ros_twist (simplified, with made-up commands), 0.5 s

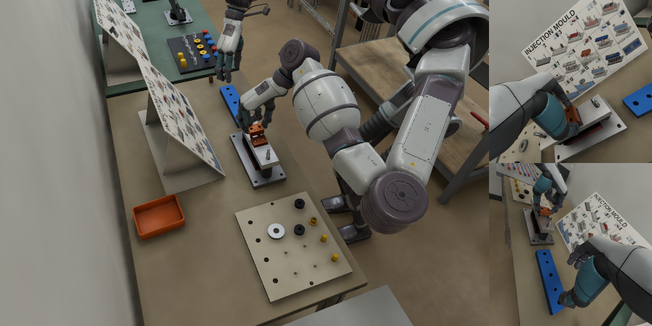R 612 -123 140, 1 -1 -100, 58 82 0, 71, tips 21 12 153, 34 103 155, 9 104 155. L 581 163 130, 0 4 -100, -99 -17 -1, 23, tips 22 -28 153, 22 -88 154, 9 -55 78. Base. Camera 756 941 885, -12 -64 -76, -98 18 0

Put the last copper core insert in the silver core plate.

right_twist: {linear: {x: 0.000, y: 0.000, z: 0.000}, angular: {x: 0.00, y: 0.00, z: 0.00}}
right_gripper: {position: 0.071}
right_thumb: {thumb_x: 0.000, thumb_y: 0.000, thumb_z: 0.000}
right_index: {index_x: 0.000, index_y: 0.000, index_z: 0.000}
right_middle: {middle_x: 0.000, middle_y: 0.000, middle_z: 0.000}
left_twist: {linear: {x: 0.000, y: 0.001, z: -0.030}, angular: {x: 0.02, y: 0.02, z: -0.01}}
left_gripper: {position: 0.008}
left_thumb: {thumb_x: 0.000, thumb_y: 0.000, thumb_z: 0.000}
left_index: {index_x: 0.000, index_y: 0.000, index_z: 0.000}
left_middle: {middle_x: 0.000, middle_y: 0.000, middle_z: 0.000}
cmd_vel: {linear: {x: 0.000, y: 0.000}, angular: {z: 0.000}}
